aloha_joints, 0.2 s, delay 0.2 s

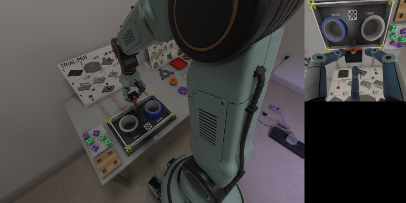R joints 3 7 114 1 49 -61, 410 -17 229, 4 1 -100, 54 84 3, 56, tips 0 -36 146, 31 18 147, -32 18 147. Torso joints 270. Base. Camera 30 163 711, 47 -38 -80, -63 -78 0
[0.049, 0.119, 1.984, 0.024, 0.853, -1.068, 0.40, 0.000, -0.036, 0.146, 0.031, 0.018, 0.147, -0.032, 0.018, 0.147, 0.270, 0.000, 0.000, 0.000]

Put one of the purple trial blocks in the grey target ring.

[-0.132, 0.109, 1.987, -0.029, 0.872, -0.719, 0.28, 0.000, -0.027, 0.147, 0.023, 0.013, 0.147, -0.024, 0.013, 0.147, 0.270, 0.000, 0.000, 0.000]
